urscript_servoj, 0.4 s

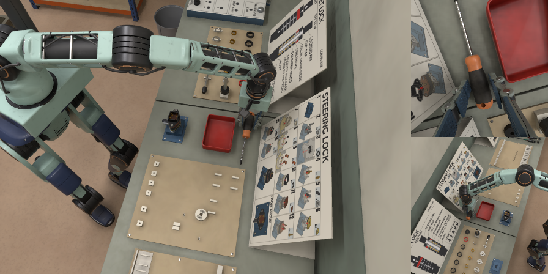R joints -17 74 32 51 -34 63 -62, 604 337 827, -1 0 -100, -96 -29 1, 40. Torso joints 398. Base. Camera 762 -244 1768, -24 42 -87, 87 50 0
servoj([-0.3039, 1.2911, 0.5513, 0.8901, -0.5990, 1.0942, -1.0884])
rq_move(182)
set_torso([0.398])
set_base([0.000, 0.000, 0.0000])

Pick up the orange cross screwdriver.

servoj([-0.3059, 1.3013, 0.5481, 0.8866, -0.6006, 1.0855, -1.0887])
